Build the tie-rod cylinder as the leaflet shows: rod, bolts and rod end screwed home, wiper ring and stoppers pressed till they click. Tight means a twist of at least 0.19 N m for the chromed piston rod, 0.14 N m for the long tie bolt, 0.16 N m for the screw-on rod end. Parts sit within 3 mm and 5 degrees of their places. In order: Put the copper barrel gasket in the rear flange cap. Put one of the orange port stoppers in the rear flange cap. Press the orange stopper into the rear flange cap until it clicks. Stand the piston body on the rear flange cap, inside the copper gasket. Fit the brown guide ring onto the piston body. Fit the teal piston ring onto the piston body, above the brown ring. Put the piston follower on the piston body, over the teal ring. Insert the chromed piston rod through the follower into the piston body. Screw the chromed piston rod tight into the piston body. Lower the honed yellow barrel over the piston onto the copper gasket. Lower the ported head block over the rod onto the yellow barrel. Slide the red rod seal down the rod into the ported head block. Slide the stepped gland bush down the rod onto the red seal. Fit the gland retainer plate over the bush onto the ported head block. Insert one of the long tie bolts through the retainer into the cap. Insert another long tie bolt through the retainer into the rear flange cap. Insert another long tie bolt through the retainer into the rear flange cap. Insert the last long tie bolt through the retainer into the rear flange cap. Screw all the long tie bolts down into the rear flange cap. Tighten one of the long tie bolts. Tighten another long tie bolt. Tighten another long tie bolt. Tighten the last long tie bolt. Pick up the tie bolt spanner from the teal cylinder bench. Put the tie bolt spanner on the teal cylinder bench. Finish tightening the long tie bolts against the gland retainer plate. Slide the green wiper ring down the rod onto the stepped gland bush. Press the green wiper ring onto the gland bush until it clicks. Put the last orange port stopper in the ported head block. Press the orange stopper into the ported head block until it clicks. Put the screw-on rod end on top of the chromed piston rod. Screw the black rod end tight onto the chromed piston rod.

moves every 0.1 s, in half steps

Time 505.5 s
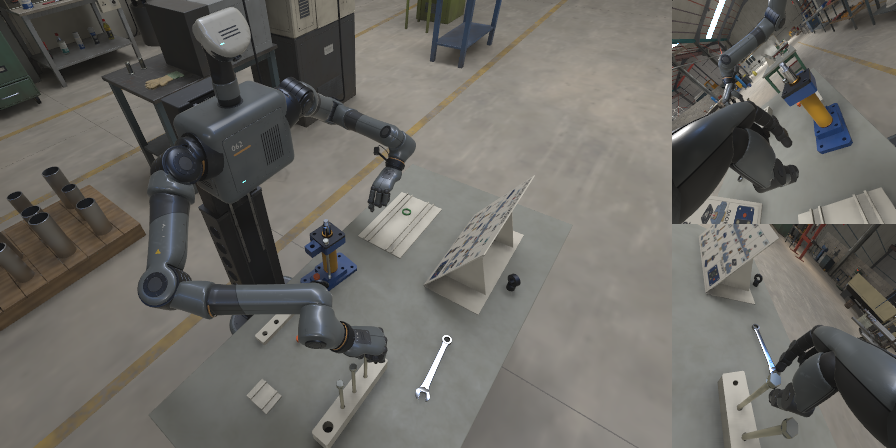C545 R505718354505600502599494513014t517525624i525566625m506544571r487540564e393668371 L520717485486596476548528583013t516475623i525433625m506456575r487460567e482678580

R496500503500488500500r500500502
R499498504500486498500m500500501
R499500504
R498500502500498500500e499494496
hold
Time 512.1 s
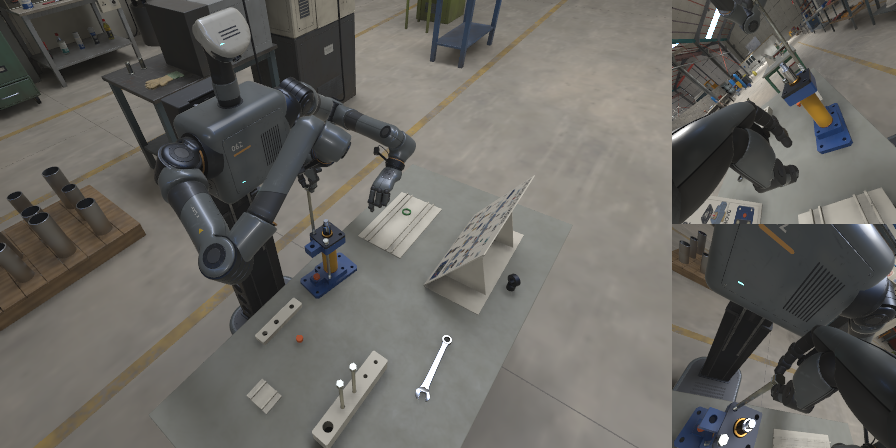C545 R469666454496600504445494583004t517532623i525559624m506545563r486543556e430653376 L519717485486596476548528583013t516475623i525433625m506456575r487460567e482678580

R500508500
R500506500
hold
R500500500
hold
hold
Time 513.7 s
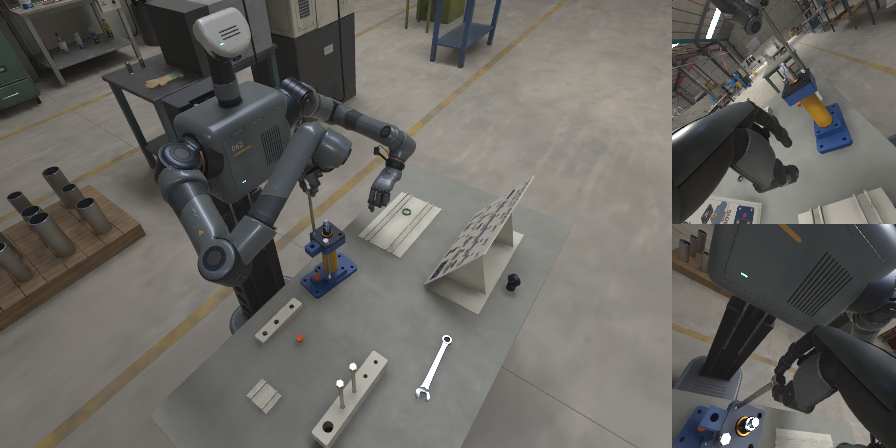C545 R469671454496600504445494583004t516532623i525559624m506545563r486543556e429655377 L520717485486596476548528583013t516475623i525433625m506456575r487460567e482678580

R498526502
R498532502
R500538502
R498544502
R498552500e485516499
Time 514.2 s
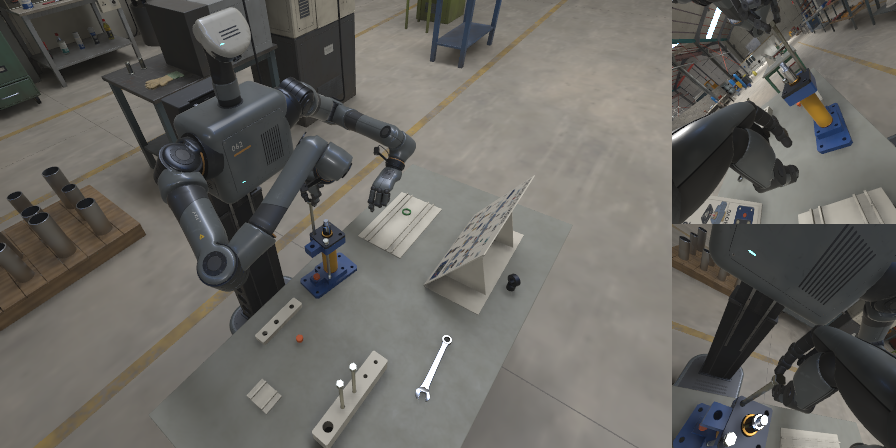C545 R469680454495600504445494583004t516532623i525559624m506545563r486543556e427660377 L520717485486596476548528583013t516475623i525433625m506456575r487460567e482678580

R500558500
R500560500t503510498
R498562500
R498562500
R500560502
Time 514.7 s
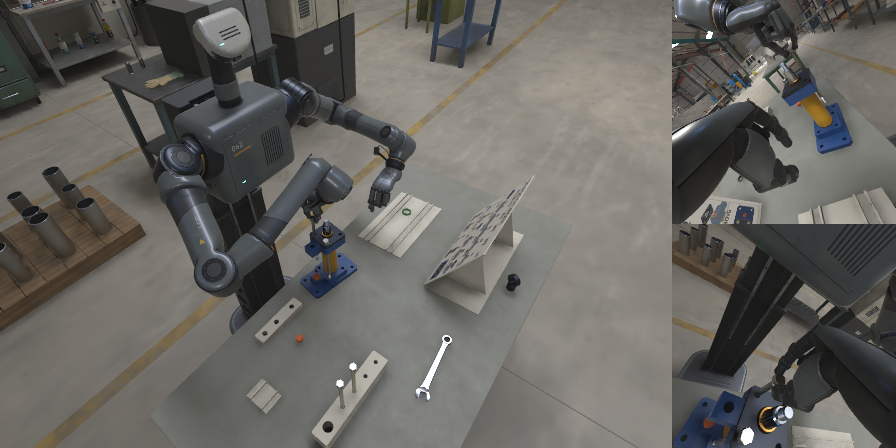C545 R469698454495600504445494583004t516532623i525559624m506545563r486543556e422666378 L520717485486596476548528583013t516475623i525433625m506456575r487460567e482678580

R500552500
R498542500
R498528500
R500518502
R500508502
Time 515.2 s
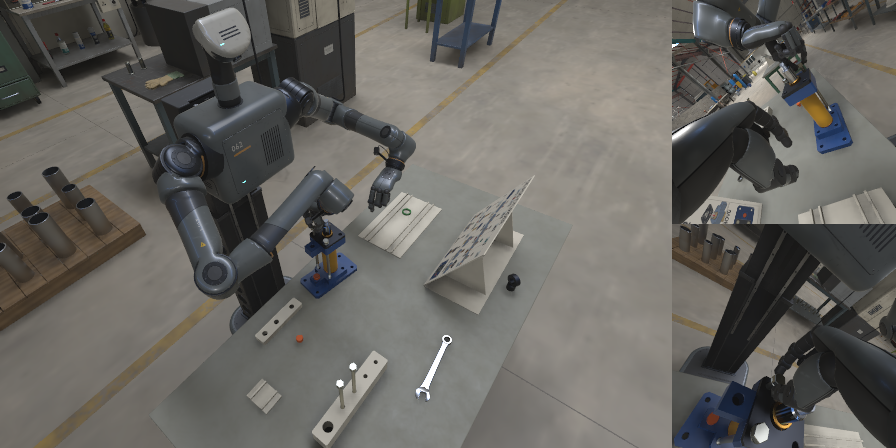C545 R469708454496600504445494583004t516532623i525559624m506545563r486543556e420670379 L520717485486596476548527583013t516475623i525433625m506456575r487460567e482678580

hold
hold
R498502500
R498502498502500500500
R499502496
R499502496502500500500
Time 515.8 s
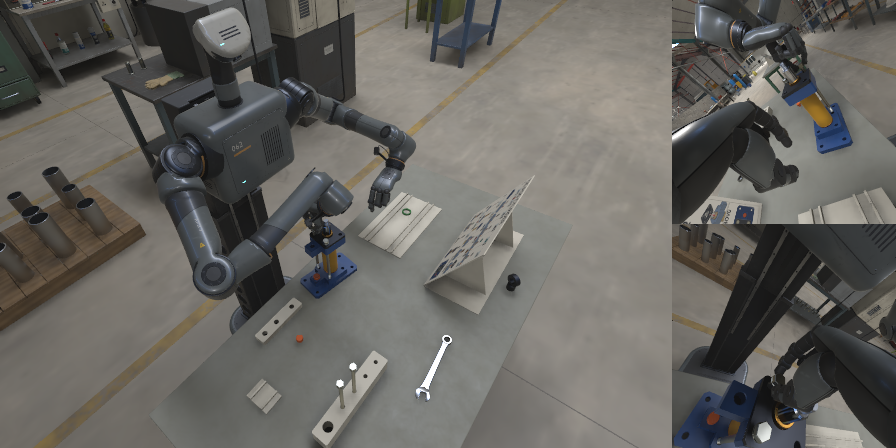C545 R469708454496600505445494583004t516532623i525559624m506545563r486543556e419670379 L520717485486596476548528583013t516475623i525433625m506456575r487460567e482678580

hold
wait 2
R500500500
R498502502500500498500
hold
R498500500
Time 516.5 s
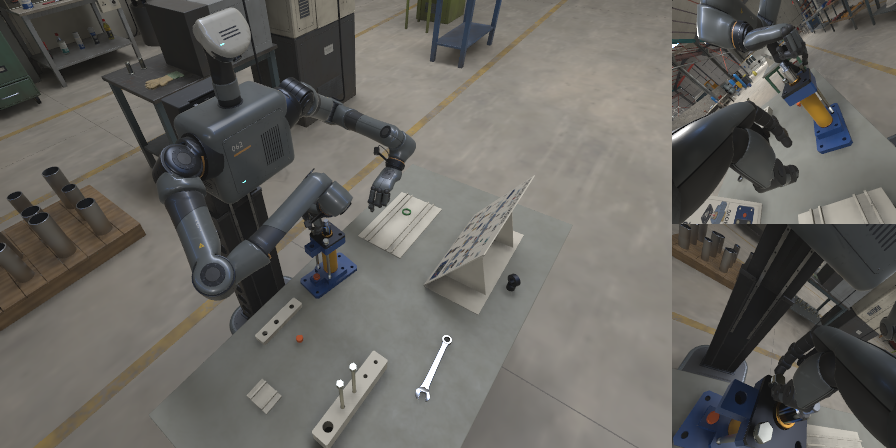C545 R469709454497600505445494583004t516532623i525559624m506545563r486543556e419670379 L520717485486596476548528583013t516475623i525433625m506456575r487460567e482678580

R500502500
R500504500
R500504500
hold
R498502500
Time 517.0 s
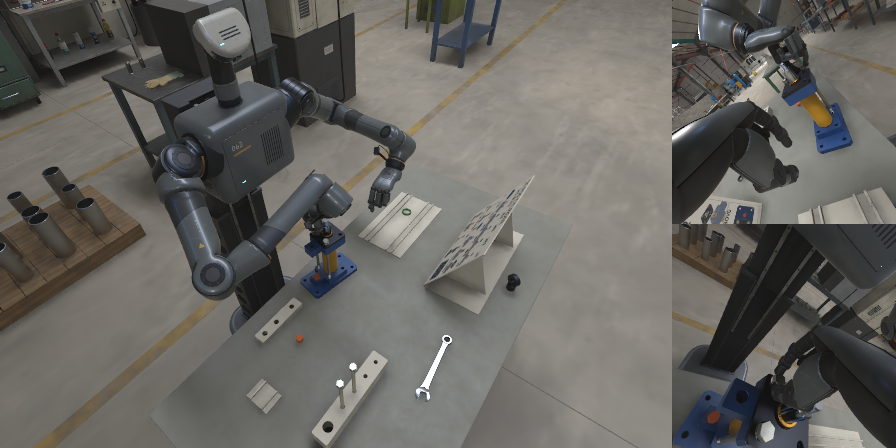C545 R469710454497600505445494583004t516532623i525559624m506545563r486543556e419671379 L520717485486596476548528583013t516475623i525433625m506456575r487460567e482678580

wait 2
R500498500
hold
R500500500
R500502500
R500504500
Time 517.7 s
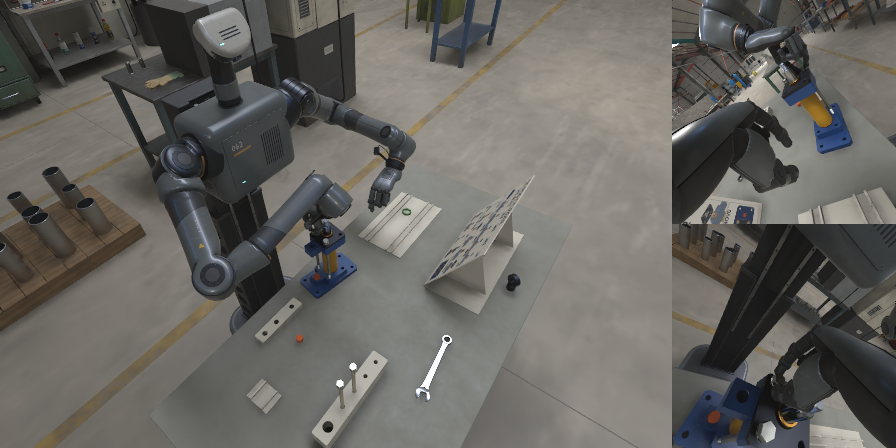C545 R469710454497600505445494583004t516532623i525559624m506545563r486543556e418671379 L520717485486596476548528583013t516475623i525433625m506456575r487460567e482678580

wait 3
Rt502506499i500495499
Rt500501500i500500501
R498498500t500499500i500501500
R498496500t500499500i500502500
Rt500498499i500502499
R500494500498502500500t500498500i500503500
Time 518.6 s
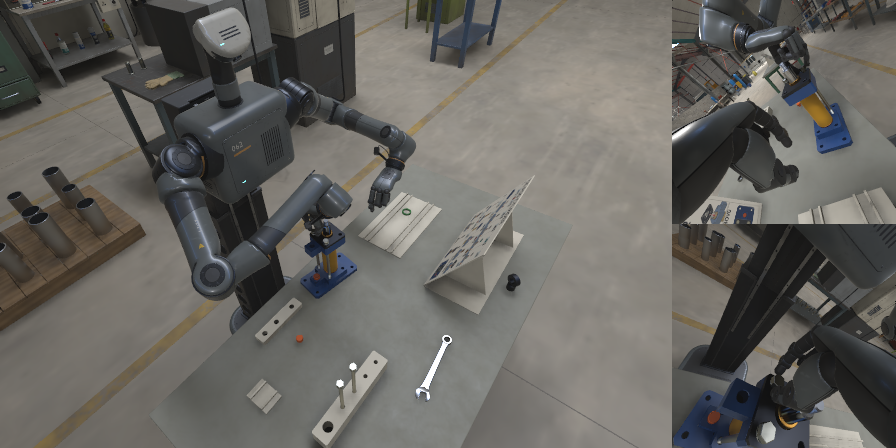C545 R469710454497600505445494583007t516529624i525561625m506545563r486543556e418671379 L520717485486596476548528583013t516475623i525433625m506456575r487460567e482678580

R500476498498506500500t501495500i501505500m500499504r500499504
R501458494500512500500t501496500i501505500m500500506r500499505
R506458476500524500500m500500506r500499505
R510468455500534500500i500502500m500500506r500499505
R514484436502536500500m500499505r500499505
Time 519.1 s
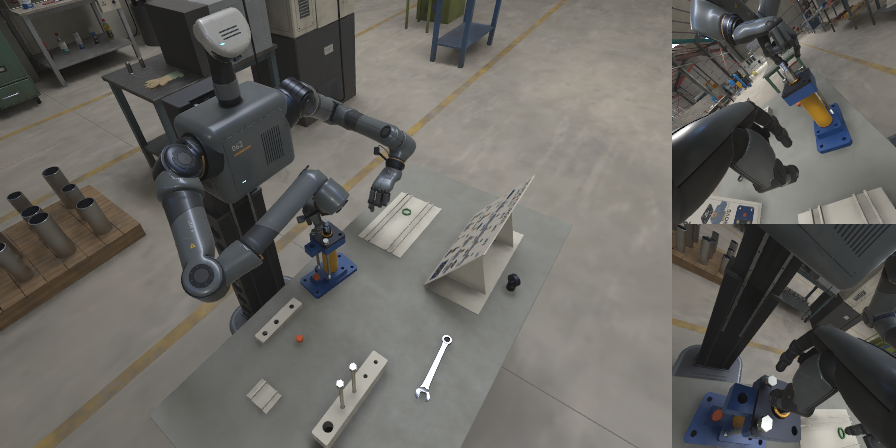C545 R470701449498600505460495592015t517525623i525567624m506545570r487541562e414667375 L520717485486596476548528583013t516475623i525433625m506456575r487460567e482678580

R516496426502536500500m500499504r500499504
R517500419500538502500m500499503
R519500419500538502500r500500501
R519500421500538500500m500500501
R519500421500536500500
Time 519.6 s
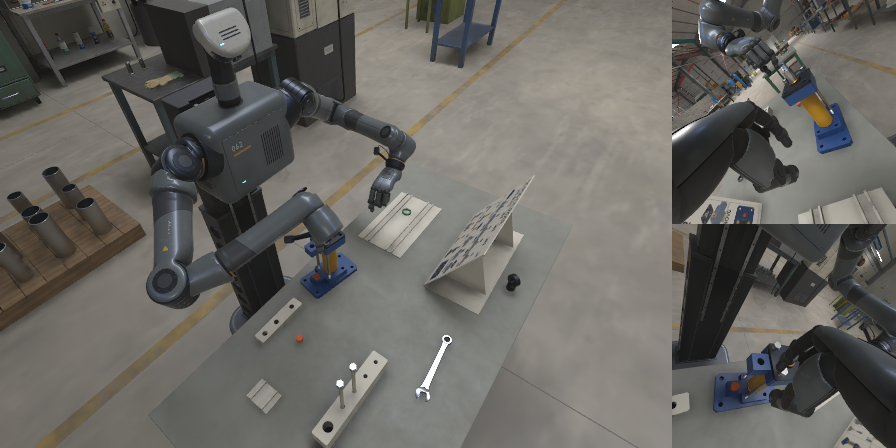C545 R475701428499600506495494600014t517525623i525567624m506543575r487540566e398664370 L520717485486596476548528583013t516475623i525433625m506456575r487460567e482678580

R519500421498536500500e461480489
R517502421498538500500e464478491
R519500421500538500500
R519500421500536500500
R517500421500536500500
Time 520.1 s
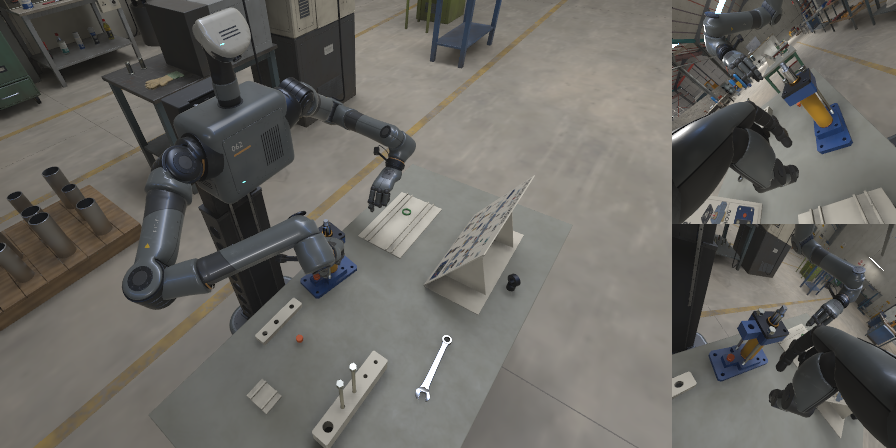C545 R480701408501600506526494596014t517525623i525567624m506544575r487540566e389660368 L520717485486596476548528583013t516475623i525433625m506456575r487460567e482678580

R517500419500538500500
R517500421500538500500
R517502421500538500500
R519500421498538500500
R519500421498536500500
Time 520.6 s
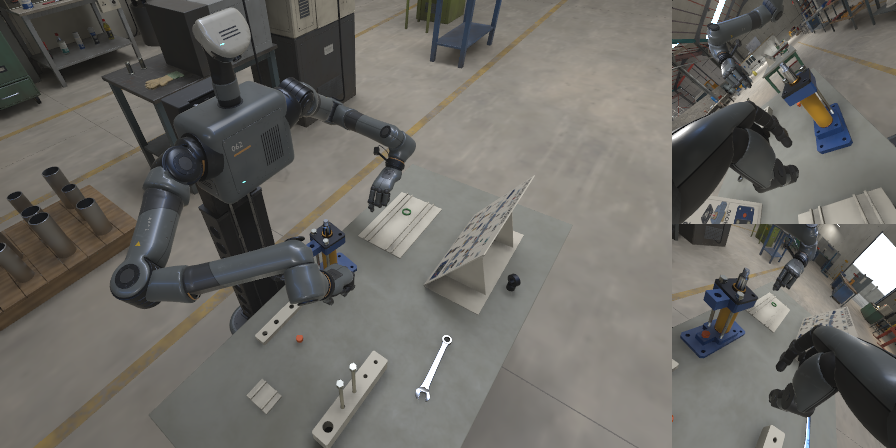C545 R486701384503600506561494579014t517525623i525567624m506544575r487540566e385658367 L519717485486596476548528583013t516475623i525433625m506456575r487460567e482678580

R519500421500536500500
R517500421500538500500
R517500421498538498500
R519500421498538498500e504492497
R519500421500538500500e509490496
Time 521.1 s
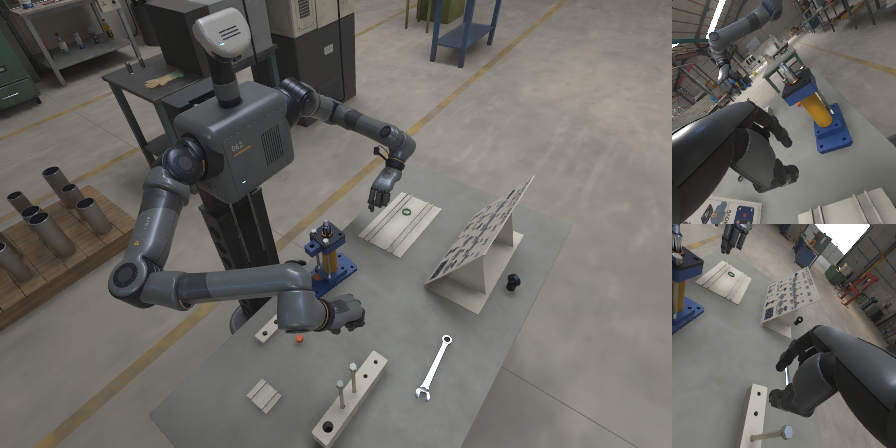C545 R491701362505600505585494552014t517525623i525567624m506544575r487540566e385656367 L519717485486596476548528583013t516475623i525433625m506456575r487460567e482678580

R518502423500536500500
R516512434498536500500
R512522447498536500500
R508530470500530500500
R502534489500522500500
